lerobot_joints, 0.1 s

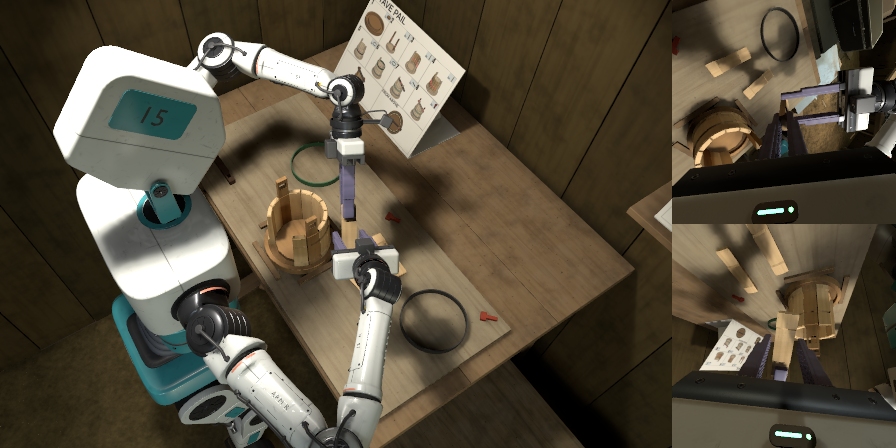R joints 121 81 -113 128 -53 45 151, 398 -142 217, 26 77 -58, -92 38 10, 48. L joints 114 11 -99 73 -34 75 37, 416 -104 260, -30 -51 -81, -26 -77 58, 11. Torso joints 380. Base. Camera 2 -705 1299, 30 47 -83, 84 -54 0
{"right_j1.pos": 120.7, "right_j2.pos": 81.1, "right_j3.pos": -113.2, "right_j4.pos": 128.4, "right_j5.pos": -53.1, "right_j6.pos": 44.9, "right_j7.pos": 150.7, "right_grip.pos": 38, "left_j1.pos": 113.9, "left_j2.pos": 10.8, "left_j3.pos": -99.2, "left_j4.pos": 73.1, "left_j5.pos": -34.5, "left_j6.pos": 75.1, "left_j7.pos": 36.8, "left_grip.pos": 8, "t1.pos": 380.2, "forward.pos": 0.0, "left.pos": 0.0, "turn_left.pos": 0.0}

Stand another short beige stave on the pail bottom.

{"right_j1.pos": 121.8, "right_j2.pos": 83.6, "right_j3.pos": -111.8, "right_j4.pos": 128.0, "right_j5.pos": -51.6, "right_j6.pos": 48.6, "right_j7.pos": 149.8, "right_grip.pos": 38, "left_j1.pos": 113.9, "left_j2.pos": 10.8, "left_j3.pos": -99.1, "left_j4.pos": 73.1, "left_j5.pos": -34.5, "left_j6.pos": 75.1, "left_j7.pos": 36.8, "left_grip.pos": 0, "t1.pos": 380.2, "forward.pos": 0.0, "left.pos": 0.0, "turn_left.pos": 0.0}
